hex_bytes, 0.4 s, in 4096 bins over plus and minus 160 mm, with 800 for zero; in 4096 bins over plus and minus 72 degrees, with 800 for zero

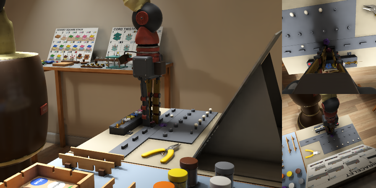R 18 263 911, 0 100 0, -49 0 -87, 22. Camera 287, 0 21 98, 100 2 0

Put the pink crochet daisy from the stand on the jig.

7E27E97EC8037FD7FFE14
